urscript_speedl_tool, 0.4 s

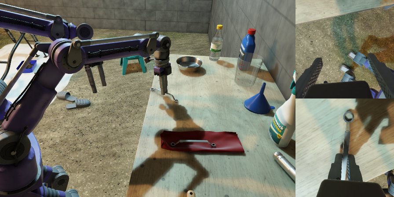R 80 623 958, 10 99 -9, -66 0 -75, 9. L -214 554 889, 18 95 -26, -28 -20 -94, 80. Camera 648, 0 57 82, 100 0 0

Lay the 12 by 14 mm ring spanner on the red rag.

speedl(in_tool([0.012, 0.002, -0.081, 0.00, 0.00, 0.00]), a=5) # right
rq_move(255) # right
speedl(in_tool([0.000, 0.000, 0.000, 0.00, 0.00, 0.00]), a=5) # left
rq_move(0) # left
